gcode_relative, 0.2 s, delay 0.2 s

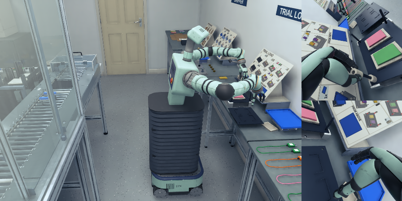R 474 -291 141, 0 0 -100, 85 52 0, 78, tips 13 -6 104, 18 85 105, 4 84 105. L 520 95 146, 0 1 -100, -29 96 1, 11, tips 13 -26 104, 18 -49 105, 3 -50 105. Base. Camera -231 -1599 877, 1 88 -47, 100 -3 -3

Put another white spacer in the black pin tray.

T1 G91 G1 X0.0 Y-0.3 Z-0.1 A0.0 B0.0 C0.0 S77.5
T2 G91 G1 X-0.4 Y-53.2 Z5.4 A0.0 B0.1 C-0.5 S0.0
